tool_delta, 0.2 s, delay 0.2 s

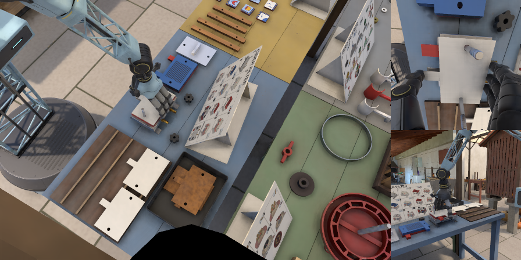R -157 1149 652, 2 100 -2, 86 -3 -51, 142, tips 0 -84 177, 30 82 179, 0 81 178, -30 81 179. Base. Camera 1222, 3 91 41, 100 -3 0

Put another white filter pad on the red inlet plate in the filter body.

R500500497500500500502t500499500i500501500m500501500r500501500 B500500500
